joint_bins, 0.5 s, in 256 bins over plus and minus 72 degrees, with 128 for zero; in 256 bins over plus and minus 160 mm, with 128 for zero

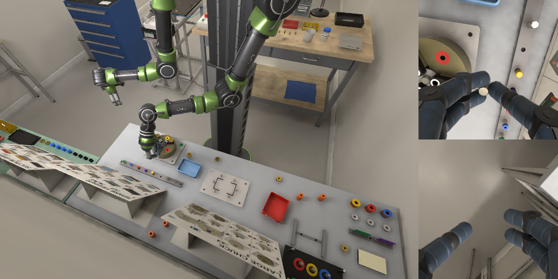R joints 52 1 92 -39 -85 -101, 276 -579 962, -1 0 -100, 64 77 0, 34, tips 0 -26 146, 12 25 147, -12 25 146. L joints -46 15 79 -32 -73 -119, 474 -109 984, -4 -1 -100, 98 19 -4, 0, tips 0 8 145, 12 -7 146, -12 -9 147. Torso joints 838. Base. Camera 762 405 1808, -48 -32 -81, -50 86 -4

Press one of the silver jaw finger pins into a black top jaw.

128 128 128 128 128 128 69 128 128 128 128 128 128 128 128 128 115 128 129 126 117 143 0 128 128 128 128 128 128 128 128 128 128 128 128 128
